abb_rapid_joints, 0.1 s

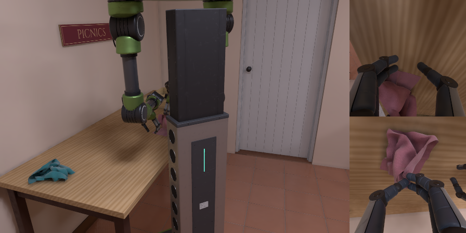R joints -15 -2 101 -23 -66 -117, 521 -114 132, 14 25 -96, -78 63 5, 0, tips 0 -6 143, 12 5 145, -12 5 145. L joints -37 -7 97 -37 -78 -91, 420 35 76, 9 -15 -98, 71 70 -4, 39, tips 0 29 146, 12 -28 147, -12 -27 147. Torso joints 788. Base. Camera -1060 515 726, 86 -37 -34, -41 -91 -3
T_ROB_R: MoveAbsJ [-15.1,-2.3,101.3,-23.5,-66.3,-116.5], vmax, fine, tool0;
T_ROB_R: g_MoveTo 0.0;
T_ROB_R: Set_thumb [0.0,-6.1,142.9];
T_ROB_R: Set_index [11.5,5.3,145.2];
T_ROB_R: Set_middle [-11.5,5.4,144.7];
T_ROB_L: MoveAbsJ [-37.0,-6.9,97.5,-36.8,-77.8,-90.7], vmax, fine, tool0;
T_ROB_L: g_MoveTo 39.0;
T_ROB_L: Set_thumb [0.0,28.6,145.5];
T_ROB_L: Set_index [11.5,-27.6,146.7];
T_ROB_L: Set_middle [-11.5,-27.3,146.8];
Set_torso [787.9];
Set_base [0.0,0.0,0.0];

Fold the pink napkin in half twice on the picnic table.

T_ROB_R: MoveAbsJ [-11.4,-3.3,101.9,-19.3,-62.1,-123.8], vmax, fine, tool0;
T_ROB_R: Set_thumb [0.0,3.2,138.5];
T_ROB_R: Set_index [11.5,-2.8,141.6];
T_ROB_R: Set_middle [-11.5,-1.1,142.1];
T_ROB_L: MoveAbsJ [-36.3,-4.3,94.6,-37.3,-76.4,-93.5], vmax, fine, tool0;
T_ROB_L: g_MoveTo 31.1;
T_ROB_L: Set_thumb [0.0,24.3,145.0];
T_ROB_L: Set_index [11.5,-24.5,146.7];
T_ROB_L: Set_middle [-11.5,-22.9,146.3];
Set_base [0.0,-0.1,0.0];
